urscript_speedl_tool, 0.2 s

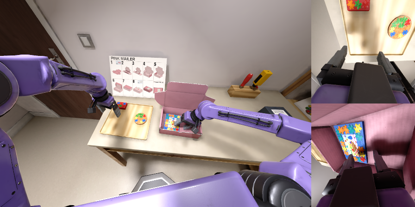R 155 583 310, -45 89 8, 88 45 -15, 59. L -260 491 348, 0 100 0, 94 0 -33, 94. Base. Camera 619, 0 77 64, 100 0 0

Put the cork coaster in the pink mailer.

speedl(in_tool([-0.013, -0.024, -0.096, -0.20, -0.01, 0.01]), a=5) # right
rq_move(81) # right
speedl(in_tool([0.068, -0.026, 0.000, 0.03, 0.10, -0.09]), a=5) # left
rq_move(1) # left
set_base([0.000, 0.000, 0.00])
